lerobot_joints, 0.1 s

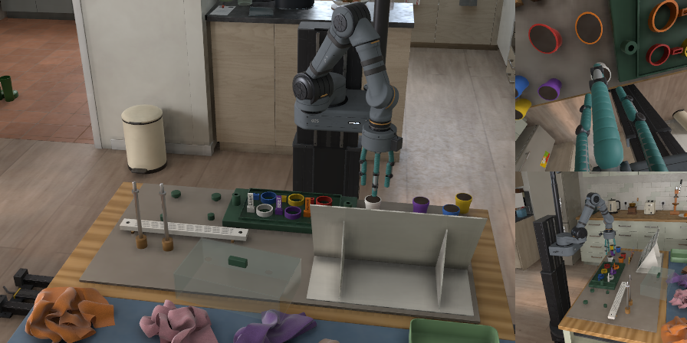R joints 10 -61 24 129 -8 31 12, 395 189 106, 0 -1 -100, 50 -86 0, 67. Torso joints 831. Base. Camera 2207 186 1141, -86 -17 -48, -19 98 -2
{"j1.pos": 10.5, "j2.pos": -60.7, "j3.pos": 24.4, "j4.pos": 129.4, "j5.pos": -8.0, "j6.pos": 30.8, "j7.pos": 12.4, "grip.pos": 52, "t1.pos": 830.8, "forward.pos": 0.0, "left.pos": 0.0, "turn_left.pos": 0.0}

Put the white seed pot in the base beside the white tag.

{"j1.pos": 11.0, "j2.pos": -61.1, "j3.pos": 25.9, "j4.pos": 129.9, "j5.pos": -6.7, "j6.pos": 28.1, "j7.pos": 12.3, "grip.pos": 52, "t1.pos": 830.9, "forward.pos": 0.0, "left.pos": 0.0, "turn_left.pos": 0.0}
